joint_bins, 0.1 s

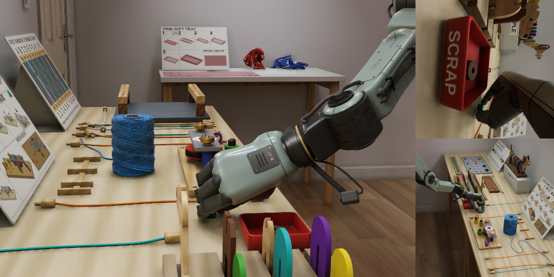R joints -56 27 38 -70 -55 36, 568 377 18, 51 -60 -62, 76 65 0, 7, tips 20 38 149, 21 74 150, 8 53 83, -13 49 75. Torso joints 782. Camera 514 1228 318, 7 -97 -21, -100 -8 1

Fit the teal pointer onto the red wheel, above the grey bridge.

128 128 128 128 128 128 37 128 128 128 128 129 128 128 128 129 128 127 129 128
